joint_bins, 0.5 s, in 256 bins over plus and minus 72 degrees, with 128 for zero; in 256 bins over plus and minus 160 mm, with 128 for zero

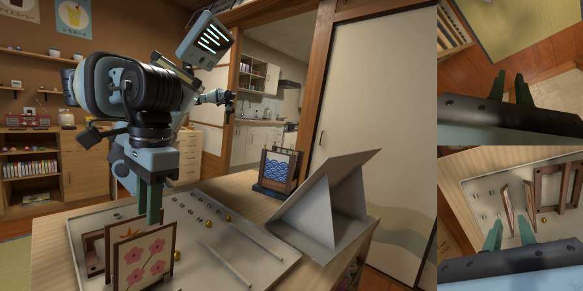R joints 124 117 -95 81 86 -91 -78, 167 -770 168, 0 -1 -100, -65 76 0, 30. L joints 114 86 -75 121 95 -99 35, 380 434 239, 0 0 -100, -1 100 0, 20. Torso joints 399. Base. Camera 265 -1092 360, 4 98 -19, 100 -2 9

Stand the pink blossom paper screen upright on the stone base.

129 128 116 127 130 140 130 69 128 128 128 128 128 128 128 46 128 128 128 128
